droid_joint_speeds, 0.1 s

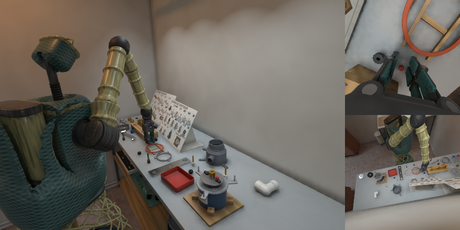R joints 142 -14 9 122 15 -19 110, 598 -78 22, 0 0 -100, -95 31 0, 30. Torso joints 530. Base. Camera -473 -921 667, 82 48 -32, 49 -87 -7

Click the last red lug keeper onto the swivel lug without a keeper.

[-0.01, 0.01, 0.00, -0.01, 0.00, 0.00, 0.00, 1.00, 0.000, 0.000, 0.000, 0.00]
